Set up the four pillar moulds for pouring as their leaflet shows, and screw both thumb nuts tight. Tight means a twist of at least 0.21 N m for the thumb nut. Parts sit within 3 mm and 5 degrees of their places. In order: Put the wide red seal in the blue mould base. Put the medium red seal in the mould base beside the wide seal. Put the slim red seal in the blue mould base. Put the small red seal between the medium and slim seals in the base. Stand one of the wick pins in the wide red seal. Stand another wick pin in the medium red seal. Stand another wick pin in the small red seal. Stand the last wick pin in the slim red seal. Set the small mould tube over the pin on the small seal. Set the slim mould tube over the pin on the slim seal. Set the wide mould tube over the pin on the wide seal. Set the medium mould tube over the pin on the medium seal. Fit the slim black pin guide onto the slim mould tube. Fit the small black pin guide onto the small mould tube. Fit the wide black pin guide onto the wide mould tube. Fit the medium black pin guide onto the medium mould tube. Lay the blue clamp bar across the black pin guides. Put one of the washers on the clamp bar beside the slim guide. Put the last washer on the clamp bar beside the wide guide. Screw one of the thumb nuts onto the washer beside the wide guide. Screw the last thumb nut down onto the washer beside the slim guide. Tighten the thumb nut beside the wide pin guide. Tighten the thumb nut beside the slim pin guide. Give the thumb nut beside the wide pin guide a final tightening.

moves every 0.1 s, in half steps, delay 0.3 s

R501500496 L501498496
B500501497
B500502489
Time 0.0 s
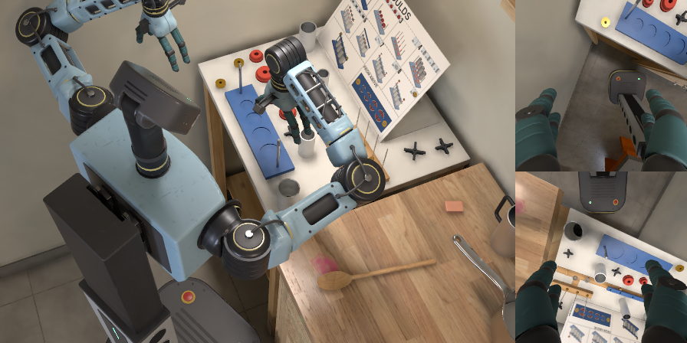C558 R514825489500600500428500570112t519434631i519566631m481566631r481434631e550800429 L441817537500600500572500430112t519566631i519434631m481434631r481566631e373795530

B499504477
B499507465
B499510454
R498498498 B499511445
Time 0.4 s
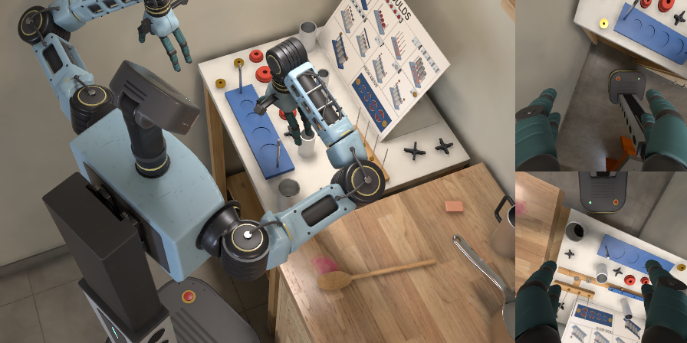C558 R515825488500600500430500571112t519434631i519566631m481566631r481434631e550800427 L443817537500600499570500429112t519566631i519434631m481434631r481566631e374795532

B499513436
B499514429
B498515424
B498516421
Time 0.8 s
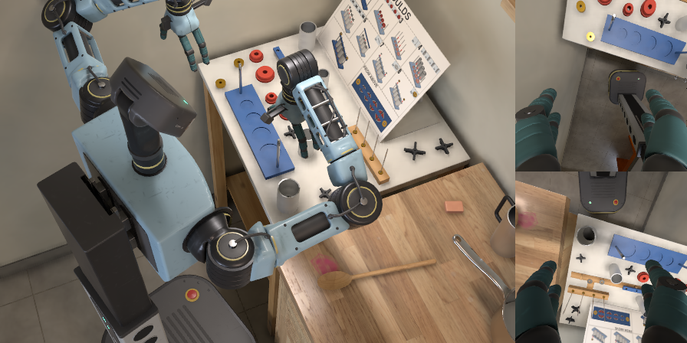C558 R521825479500600500441500580112t519434631i519566631m481566631r481434631e547800416 L457817538500600499559499420112t519566631i519434631m481434631r481566631e386795541

B499517420
B499516420
L498500500 B499516422
B499515425
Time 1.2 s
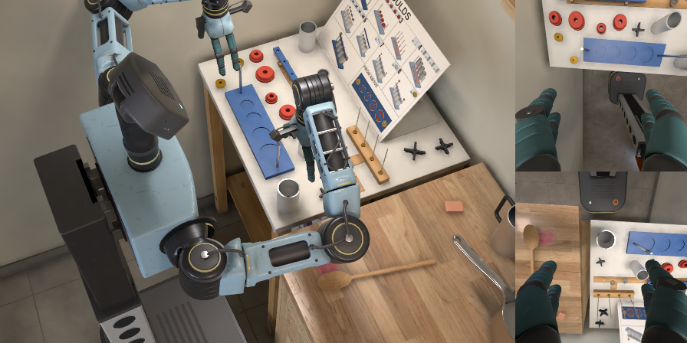C558 R527825463500600500460500592112t519434631i519566631m481566631r481434631e539800396 L478817535500600500540500408112t519566631i519434631m481434631r481566631e409795554

B499514430
B498512438
B498511447
B499509457
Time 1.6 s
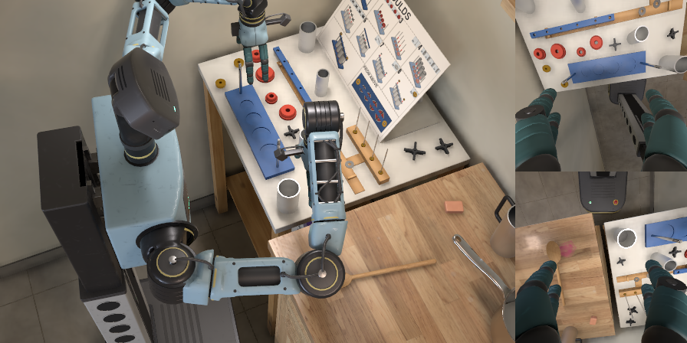C558 R530825447500600500482500598112t519434631i519566631m481566631r481434631e527800379 L499817528500600499518500402112t519566631i519434631m481434631r481566631e436795562

B500507467
B500504479
B500502490
hold
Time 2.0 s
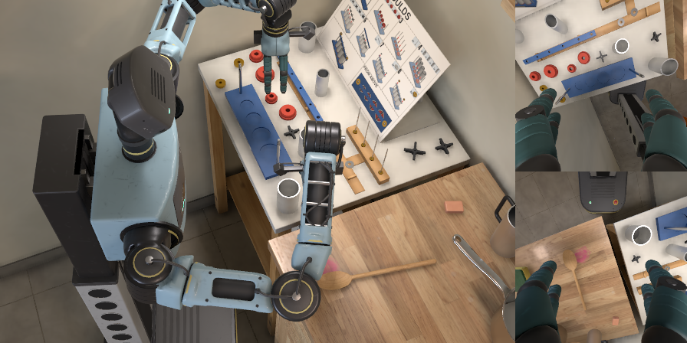C558 R530825436500600500496500600112t519434631i519566631m481566631r481434631e516800368 L511817521500600500504500400112t519566631i519434631m481434631r481566631e455795563

hold
hold
hold
hold
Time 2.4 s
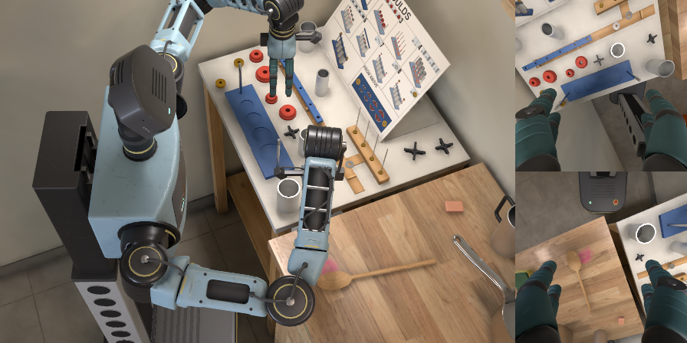C558 R530825434500600500499500600112t519434631i519566631m481566631r481434631e513800366 L513817519500600500501500400112t519566631i519434631m481434631r481566631e460795563

hold
hold
L497522504500498500500t500495500i500505500m500505500r500495500
L495548515500496500500t500488500i500512500m500512500r500488500
L492578547500490500500t500488500i500512500m500512500r500488500
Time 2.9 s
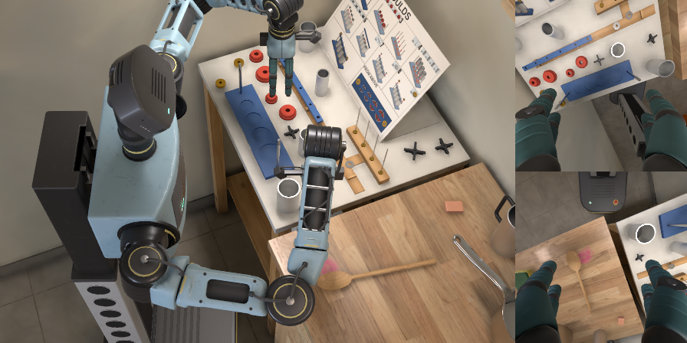C558 R530825434500600500499500600112t519434631i519566631m481566631r481434631e513800366 L513817520500600500501500400112t519566631i519434631m481434631r481566631e460795563

L489598583500484500500t500489500i500511500m500511500r500489500
L483612611500480498500t500489500i500511500m500511500r500489500
L477622628500476498500t500489500i500511500m500511500r500489500
L475626638502474498500t500489500i500511500m500511500r500489500
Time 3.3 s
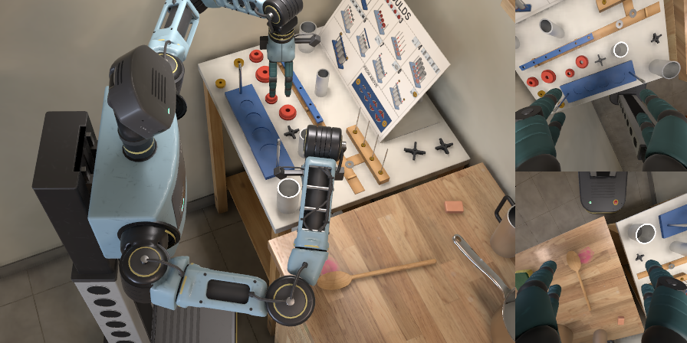C558 R530825434500600500499500600112t519434631i519566631m481566631r481434631e513800366 L513823522499600499503499400097t519556631i519443631m481443631r481557631e455795564

L474630642502472498500t500489500i500511500m500511500r500489500
L474630644502472498500t500496500i500509500m500509500r500491500e453482492
L474628642502472498500t500496500i500504500m500504500r500496500e470494496
L474620635502474498500t500499500i500501500m500500499
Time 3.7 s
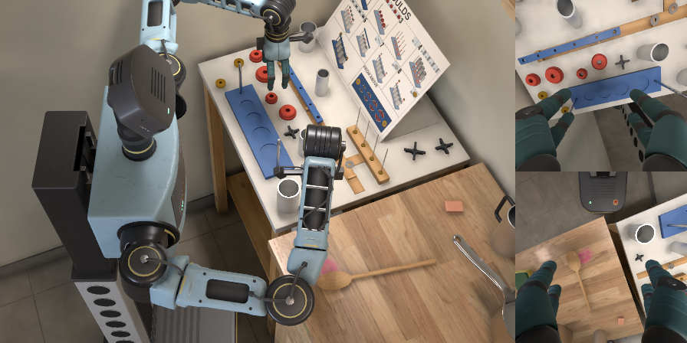C558 R530825434500600500499500600112t519434631i519566631m481566631r481434631e513800366 L511841540499600498515498401072t519543631i519455631m481455631r481545631e438790565

L476610624504478499500t500494499i500506499m500506499r500494499
L480592596504482499500t500499500i500500499m500501500r500499500
L486572567t500495499i500508499m500509499r500492499
L490544537t500501500i500499500m500500501r500501500
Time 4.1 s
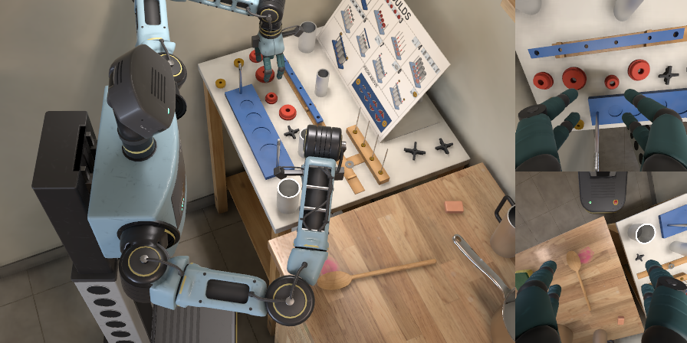C558 R530825434500600500499500600112t519434631i519566631m481566631r481434631e513800366 L508861562499600498529498404059t519537631i519462631m481462631r481538631e433789564

L494522517502496498500t500501500m500499500r500501500
hold
Li500499500
hold
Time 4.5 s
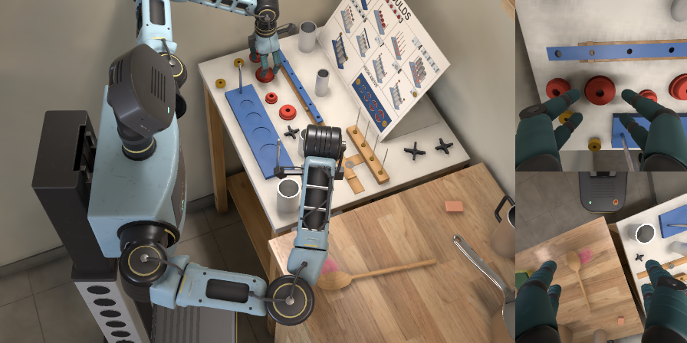C558 R530825434500600500499500600112t519434631i519566631m481566631r481434631e513800365 L505874575499600499536499407051t519533631i519467631m481467631r481533631e435790564

hold
hold
hold
L497496495
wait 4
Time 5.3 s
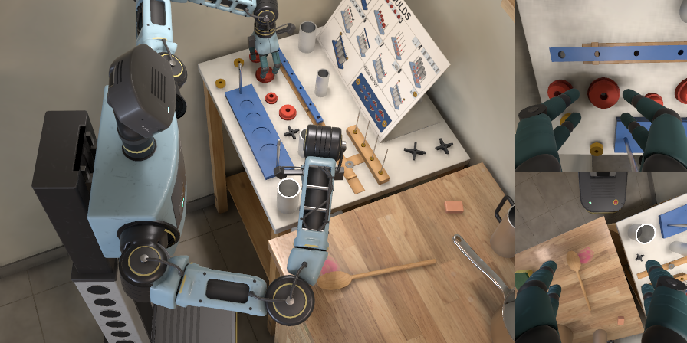C558 R530825434500600500499500600112t519434631i519566631m481566631r481434631e513799366 L505875576500600499537500407055t519535631i519464631m481464631r481536631e435790564

L499510496
L501520494
L501528494
L501530496
L500530498
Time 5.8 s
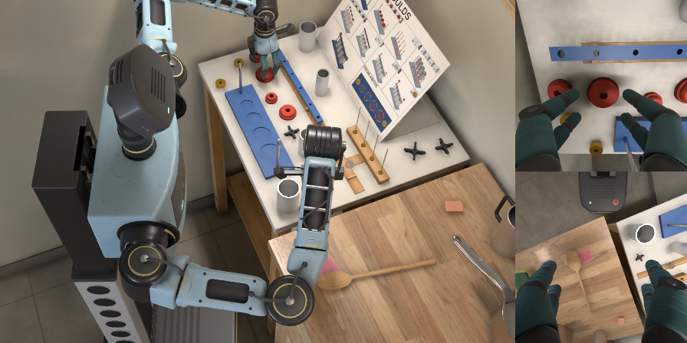C558 R530825434500600500499500600112t519434631i519566631m481566631r481434631e513799366 L505875575500600499537500407055t519535631i519464631m481464631r481536631e435790564

L498528498
L498520498
hold
hold
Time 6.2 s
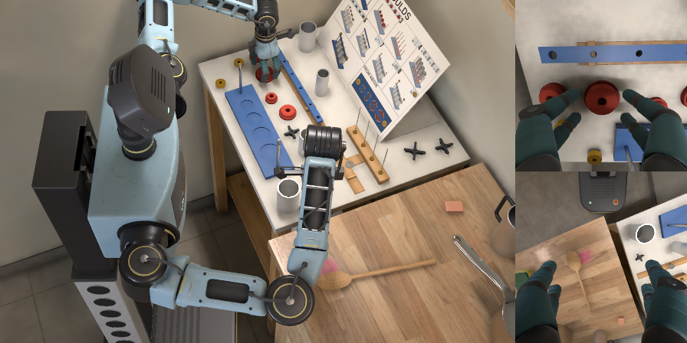C558 R530825434500600500499500600112t519434631i519566631m481566631r481434631e513799366 L505880575499600499537500407055t519535631i519464631m481464631r481536631e437791565

hold
hold
Lt500489500i500511500m500512500r500489500
Lt500497500i500505500m500505500r500495500
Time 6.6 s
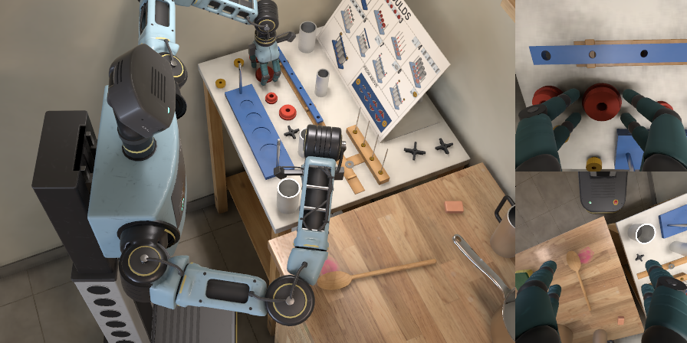C558 R530825434500600500499500600112t519434631i519566631m481566631r481434631e513799366 L505883575500600499537500407055t519535631i519464631m481464631r481536631e438792565

Lt500496500
Lt500495500i500505500m500505500r500495500
Lt500495500r500495500
Lt500495500r500495500
Lt500497499i500504499m500504499r500496499
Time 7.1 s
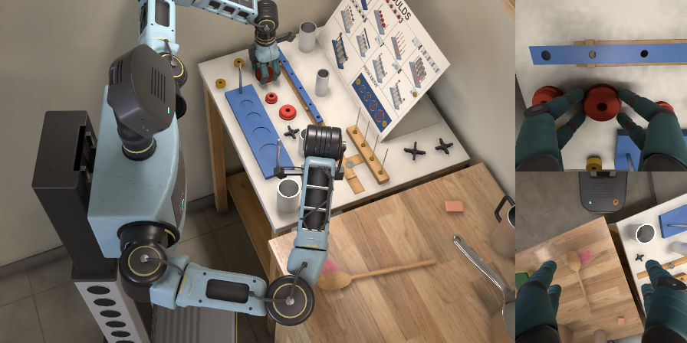C558 R530825434500600500499500600112t519434631i519566631m481566631r481434631e513799366 L505883575500600499537500407044t519530631i519470631m481470631r481530631e438792565

Lt500494499i500509498m500508498r500492498
Lt500496499i500507499m500506499r500494499
Lt500496499i500508499m500506499r500494499
L498488491t500495498i500508498m500506498
L498472479t500495499r500494498
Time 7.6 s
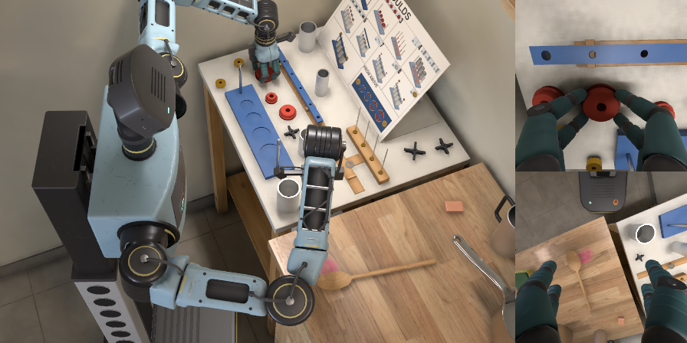C558 R530825434500600500499500600112t519434631i519566631m481566631r481434631e513800366 L505883575500600499537500407035t519526631i519474631m481475631r481524631e438792565

L500456451t500496499i500507498r500495498
L502444413
L504438376t500495499i500508498m500506499r500494499
L503432349t500493498i500510497m500508498r500491498
L504430335t500492498i500512497m500510498r500489498e508510502
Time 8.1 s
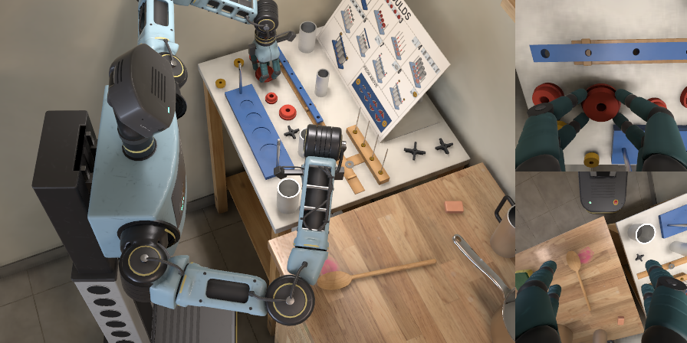C558 R530825434500600500499500600112t519434631i519566631m481566631r481434631e513800366 L506880572500600500537500407035t519526631i519474631m481476630r481524631e437791565

L503428329m500511497r500489497
L504426325
L504426325m500510498r500491498
L503426329m500509498
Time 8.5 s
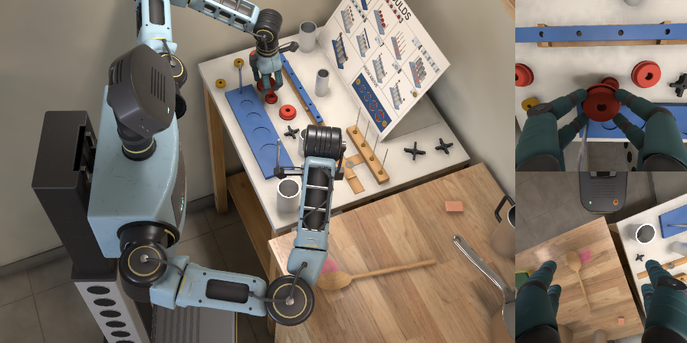C558 R530825434500600500499500600112t519434631i519566631m481566631r481434631e513800366 L507870552500600500537500407034t519525630i519475631m481476630r481524630e435789564

L502430337t500493499i500511497
L499442357t499494499m500508498r500492498
L500458384i500510497
L499482418m500507498r500493498
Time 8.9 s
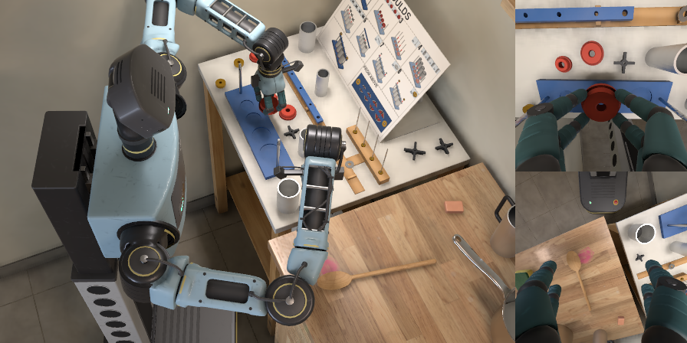C558 R530825434500600500499500600112t519434631i519566631m481566631r481434631e513800366 L508859525500600500537500407034t519525630i519475631m481476630r481524630e443793565

L500504451t500495499i500509498
L499530477t500497499i500506499m500503499r500497499
L498556489
L497580495
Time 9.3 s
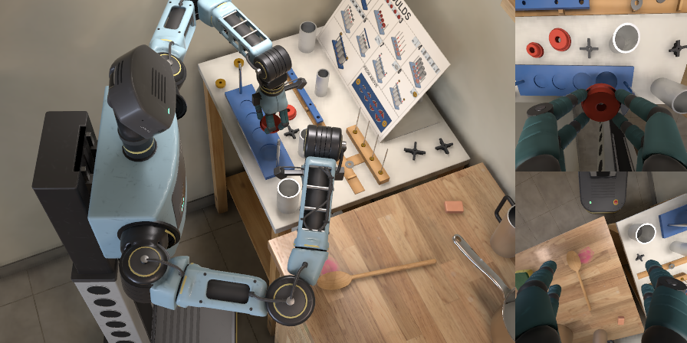C558 R530825434500600500499500600112t519434631i519566631m481566631r481434631e513800366 L508852506500600500537500407034t519525631i519475631m481476630r481524631e458800564

L496598497t500495499i500508498m500506499r500494499
L496600499t500493499i500511497m500509498r500491498
L496588499t500491498i500514496m500511497r500489497
L496564499
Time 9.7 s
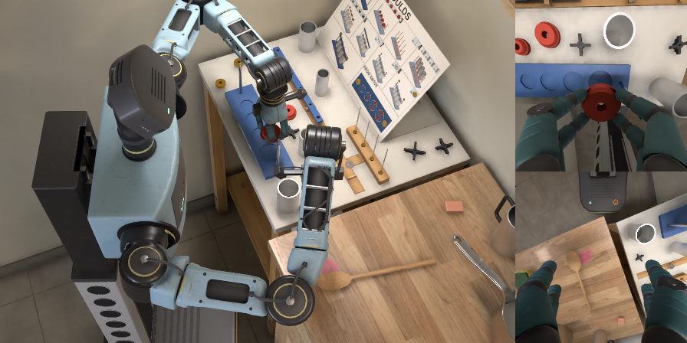C558 R530825434500600500499500600112t519434631i519566631m481566631r481434631e513799366 L508859503499600500537500407035t519526631i519474631m481476630r481524630e461802563

Lt499493499i500512497m500509498r500491498
L496516497i500511497m500508498r500492498
L498504498500500498500t499495499i500508498m500505499r500494499
Lt500497499i500506499m500503499r500497499
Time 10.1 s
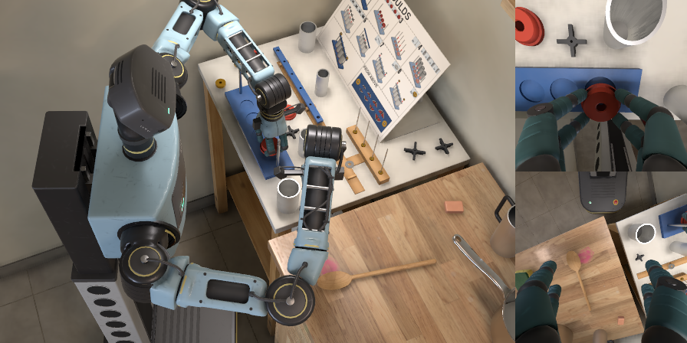C558 R530825434500600500499500600112t519434631i519566631m481566631r481434631e513800366 L508873503499600499537500407034t519525631i519475631m481476630r481523630e461806563

Li500505499
Lt500497499m500502499r500498499
L498504500i500506498m500503499r500496499
L498514502t500495499i500507498m500505499r500495499
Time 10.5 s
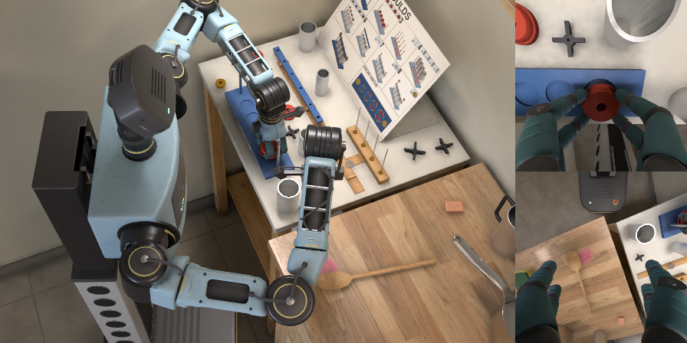C558 R530825434500600500499500600112t519434631i519566631m481566631r481434631e513800366 L508875503500600499537500407035t519525631i519474631m481476630r481524631e461807562

L500522502i500508498m500506499r500494499
L500526502i500509498
L498520500
L498512500
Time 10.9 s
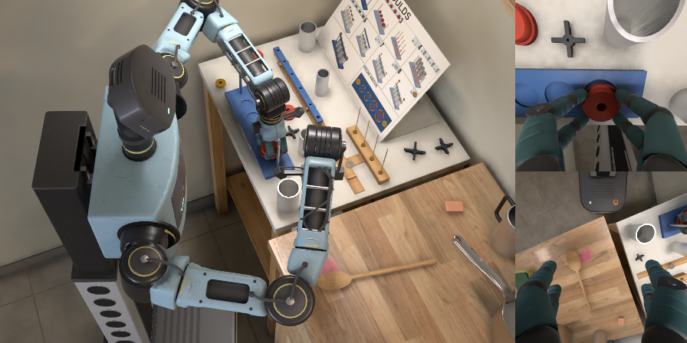C558 R530825434500600500499500600112t519434631i519566631m481566631r481434631e513800366 L508876504500600499537499407035t519525631i519474630m481476630r481524630e461807562

Lt499495499i501508498
hold
hold
Lt500496499i500506499m500503499r500496499
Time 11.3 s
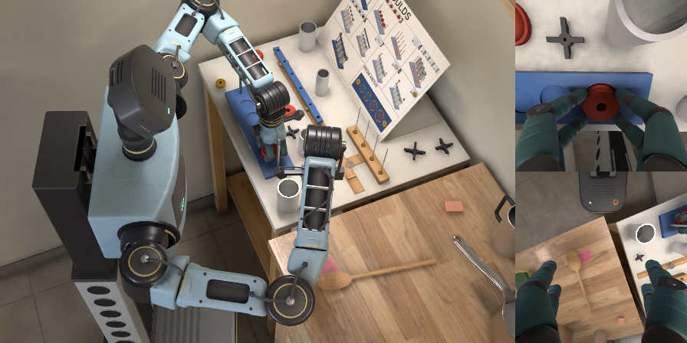C558 R530825434500600500499500600112t519434631i519566631m481566631r481434631e513800366 L508880504500600499537500407035t519525631i519475630m481476630r481524631e461808562

Lt500499500i500502500m500501500r500499500
Lt500501500i500499500m500499500r500501500
Lt500503500i500497500m500497500r500504500
Lt500505500i500495500m500495500r500505500
Lt500510500i500490500m500489500r500512500
Lt500508500i500492500m500491500r500509500
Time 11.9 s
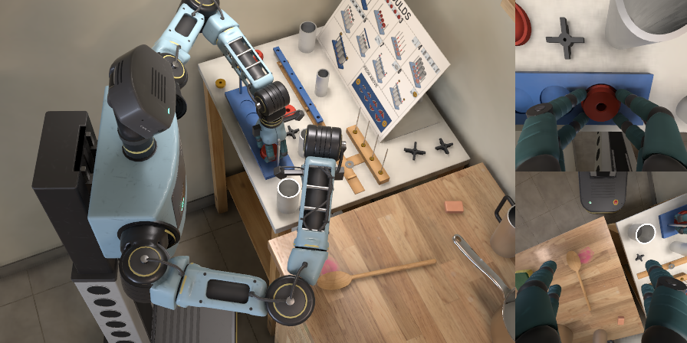C558 R530825434500600500499500600112t519434631i519566631m481566631r481434631e513800366 L508880504500600499537500407037t519526631i519473631m481475631r481525631e461808562

Li500495500
hold
hold
L498496498
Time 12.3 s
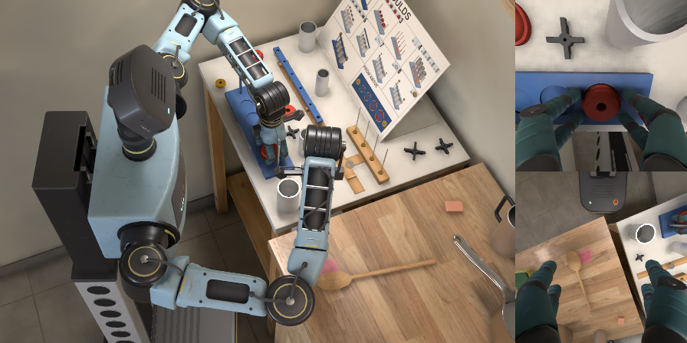C558 R530825434500600500499500600112t519434631i519566631m481566631r481434631e513800366 L508880504500600499537500407054t519535631i519465631m481466631r481534631e461808562

L498478498
L498452498
L498416498
L498384498
L498356498500502500500
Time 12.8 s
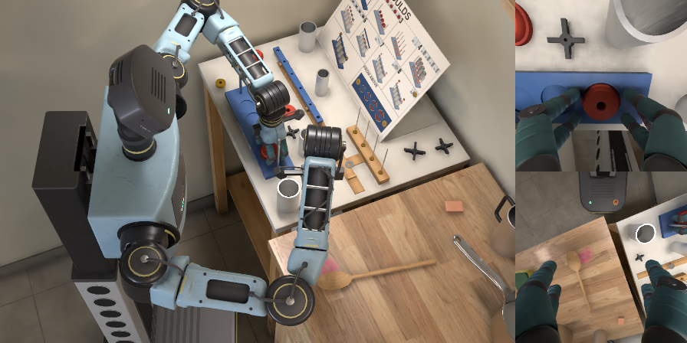C558 R530825434500600500499500600112t519434631i519566631m481566631r481434631e513800366 L508878504500600499537499407055t519536631i519465631m481465630r481536631e461808562

L501348506502506500500
L511388537502524500500
L523444574502544502500
L537504606500560502500
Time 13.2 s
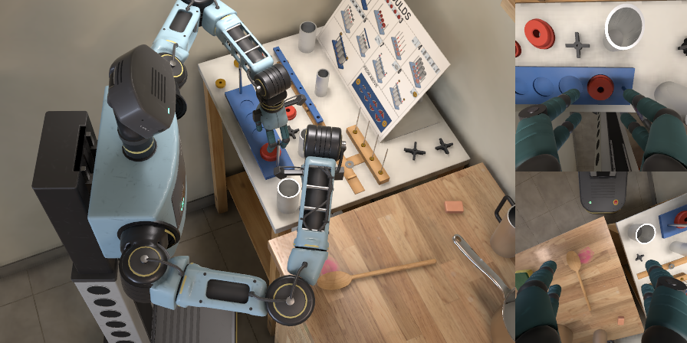C558 R530825434500600500499500600112t519434631i519566631m481566631r481434631e513800366 L509861504501600499537499407055t519536631i519465631m481464630r481536631e460803563

L543544626500568502500
L546564632500564500500
L546574630502554498500
L540582613502536498500
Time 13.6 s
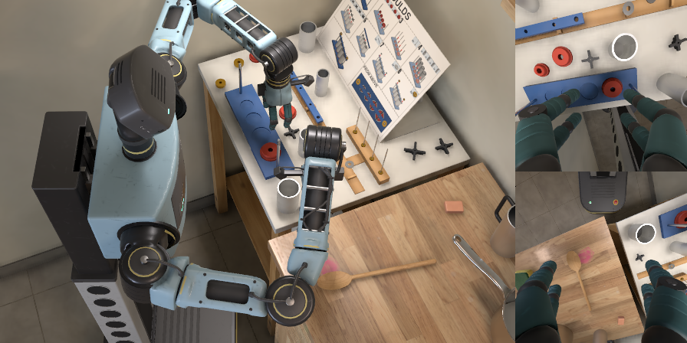C558 R530825434500600500499500600112t519434631i519566631m481566631r481434631e513800366 L513852515500600499516499401055t519536631i519465631m481464630r481536631e455799564

L531588588
L517582557502510498500
L506570528
L500546510
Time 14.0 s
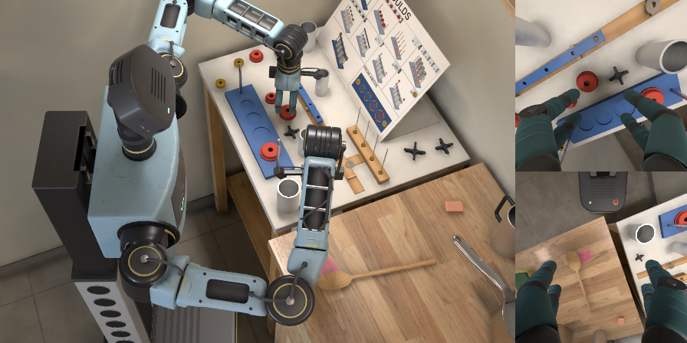C558 R530825434500600500499500600112t519434631i519566631m481566631r481434631e513800366 L520864534499600499488499401055t519536631i519465631m481464630r481536631e450797565

hold
hold
L498502498
hold
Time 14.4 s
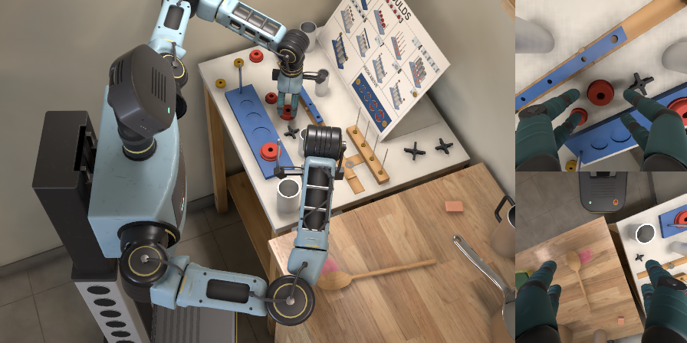C558 R530825434500600500499500600112t519434631i519566631m481566631r481434631e513800366 L522874540499600499485499401055t519536631i519465631m481464630r481536631e452799565

hold
L498510500t500498500i500504500m500504500r500496500
L496522499t500490499i500514498m500514498r500486498
L496530499t500496500i500505500m500505500r500495500
L498532498t500488498i500517497m500516497r500483497
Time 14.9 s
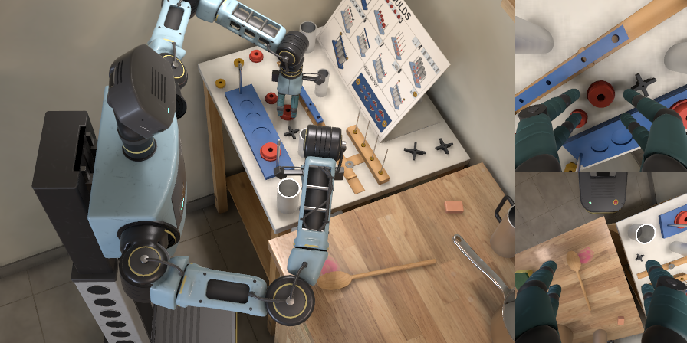C558 R530825434500600500499500600112t519434631i519566631m481566631r481434631e513800366 L522875540500600500485500401055t519536631i519465631m481464630r481536631e452800565

L498532498500500498500t500502501i500496501m500496501r500504501
L498528498
L496520497
hold
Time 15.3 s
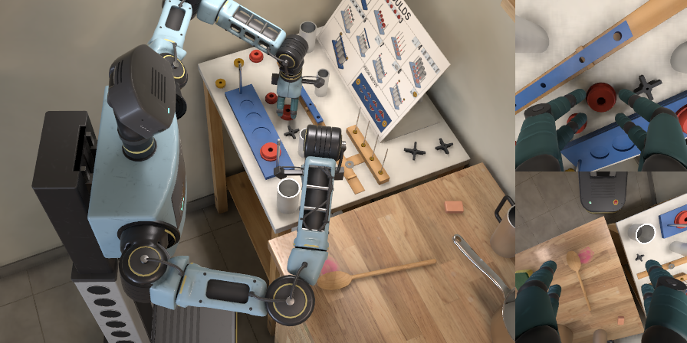C558 R530825434500600500499500600112t519434631i519566631m481566631r481434631e513800366 L522879540499600500485500401040t519529630i519474630m481473630r481527630e453801565

hold
L498500498
Li500499500
hold
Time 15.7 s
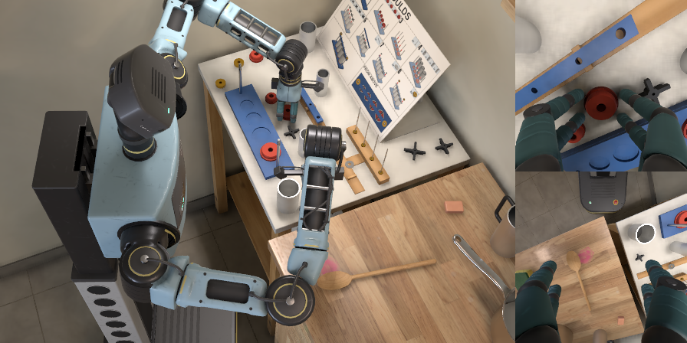C558 R530825434500600500499500600112t519434631i519566631m481566631r481434631e513800366 L522883540500600500485500401046t519532631i519470631m481469631r481531631e453802565

Lt500494500i500506500m500505500r500494500
Lt500498500i500502500m500502500r500498500
Lt500495499i500508499m500508499r500492499
Lt500494500i500505500m500505500r500495500
Lt500495500i500505500
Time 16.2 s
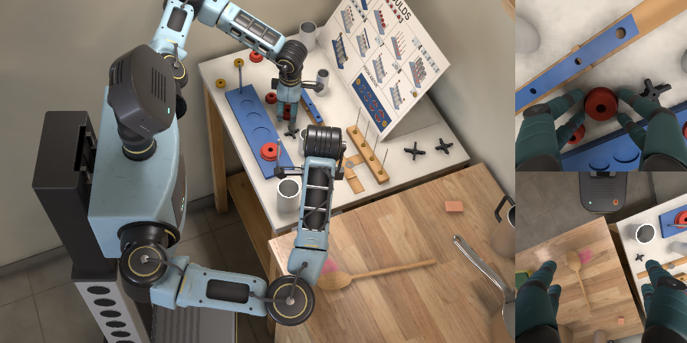C558 R530825434500600500499500600112t519434631i519566631m481566631r481434631e513800366 L522883540500600500485500401043t519529631i519471631m481470631r481529631e453802565

Lt500495500i500504500m500504500r500496500
Lt500496500i500504500m500504500r500496500
Lt500499500i500501500m500501500r500499500
Lt500495498i500508498m500507498r500492498
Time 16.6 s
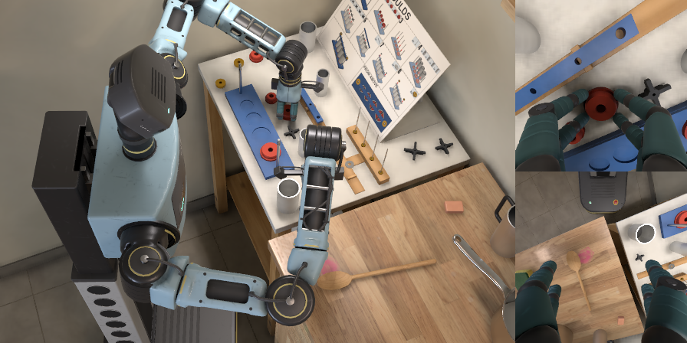C558 R530825434500600500499500600112t519434631i519566631m481566631r481434631e513800366 L522883540500600500485500401030t519523631i519477631m481476631r481524631e453802565

Lt500494498i500510497m500509498r500490497
L496494497t500492498i500512497m500511497r500489497
L493476494500510500500t500493498i500511497m500511497r500489497
L485456485500522500500t500492498i500512496m500512496r500488496
L458450454500550500500i500513496m500513496r500486496
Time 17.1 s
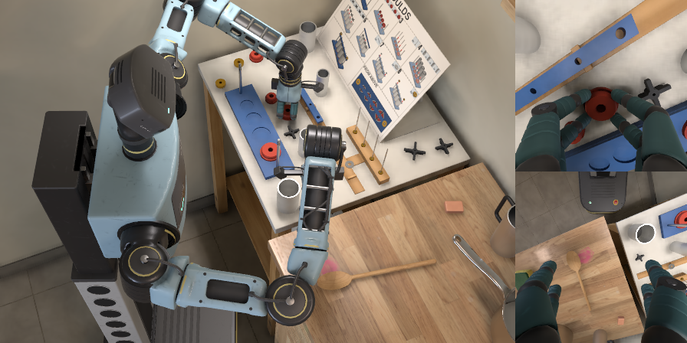C558 R530825434500600500499500600112t519434631i519566631m481566631r481434631e513800366 L522883540500600500485500401024t519520630i519480630m481479630r481521630e453802565

L432456424502576500500r500487496
L410468401502596500500i500512496m500511496r500488496
L405480396500604500500t499494498i500511497m500510497r500490497
L418494413500590502500t499495498i500509497m500509497
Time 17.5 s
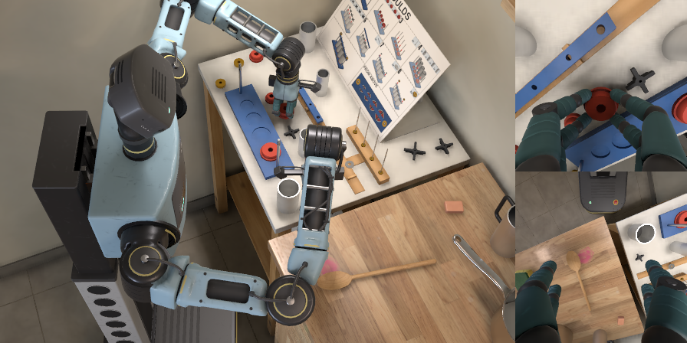C558 R530825434500600500499500600112t519434631i519566631m481566631r481434631e513800366 L518877536500600500471500404023t519519630i519480630m481480630r481520630e451800565

L440506436500566502500t499496499m500508498r500491498
L465508462500540502500
Lr500491497
hold
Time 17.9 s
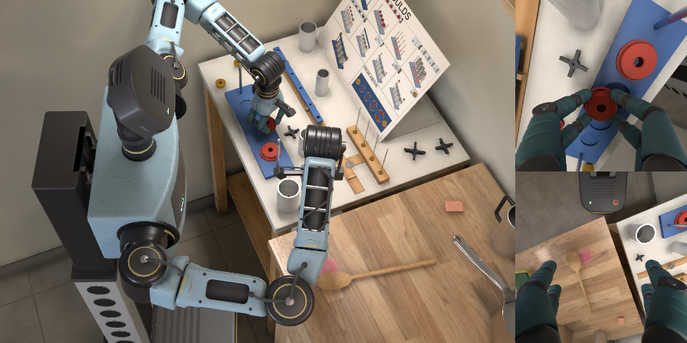C558 R530825434500600500499500600112t519434631i519566631m481566631r481434631e513800366 L505875522501600501428501431023t519519630i519480630m481479630r481520630e447796565

hold
Li500508498
hold
L498500498r500492498
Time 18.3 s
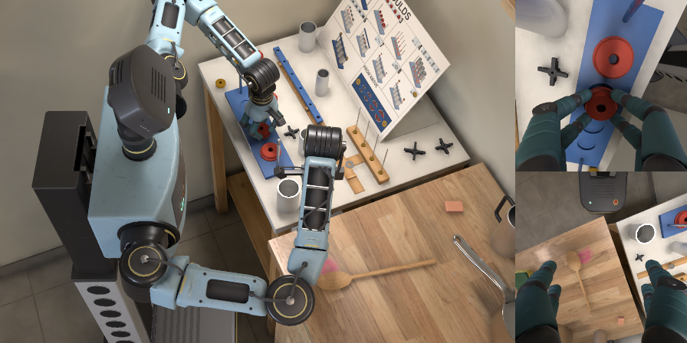C558 R530825434500600500499500600112t519434631i519566631m481566631r481434631e513800366 L502876518500600501420500440023t519520630i519480630m481479630r481520631e447796565

L498508500
L498518500
L498522500
L498522498
L498514498t500496499i500507498m500507498
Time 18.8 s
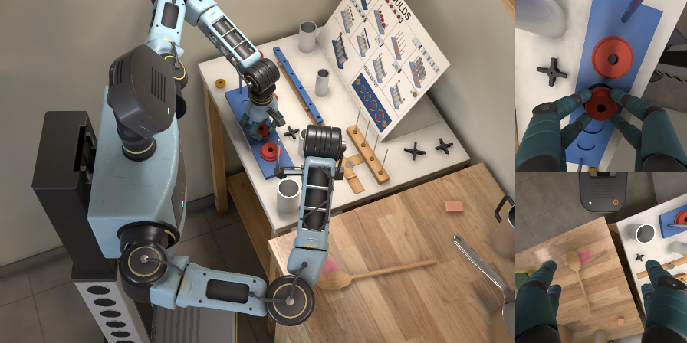C558 R530825434500600500499500600112t519434631i519566631m481566631r481434631e513800366 L502876518500600500420500440023t519519630i519480631m481479630r481520631e447796565

L498508498
Lr500493498
hold
hold
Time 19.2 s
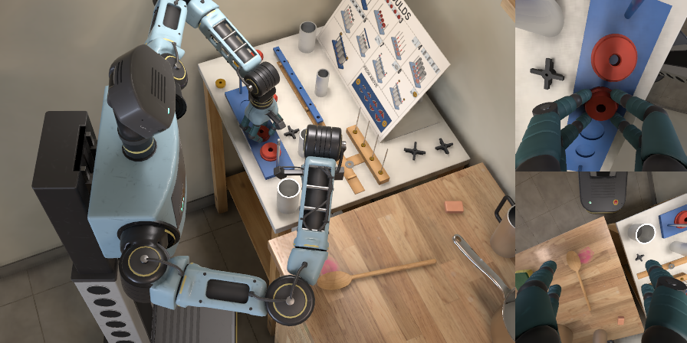C558 R530825434500600500499500600112t519434631i519566631m481566631r481434631e513800366 L502879518500600500420500440023t519519630i519480631m481479630r481520631e448797565

Lt500497499i500505498m500505498r500494498
Lt500499500i500502500m500502500r500498500
Lt500501500i500499500m500499500r500501500
Lt500504500i500497500m500497500r500503500
Lt500505500i500495500m500495500r500505500
Lt500512500i500489500m500489500r500511500
Lt500509500i500490500m500491500r500511500
